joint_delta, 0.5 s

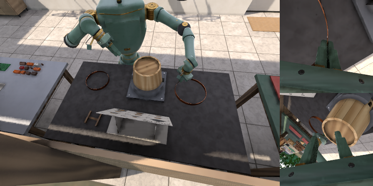R joints 102 23 -53 86 122 -107 144, 573 -31 403, 29 56 -78, -64 -49 -59, 36. L joints 96 44 -97 55 -112 102 -87, 590 399 87, -11 -8 -99, -90 -42 13, 2. Torso joints 269. Base. Camera 1195 76 943, -53 0 -85, 10 99 -6

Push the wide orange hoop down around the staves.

R433489501648364478316500 L592526471562498588370498 T501 B500500500
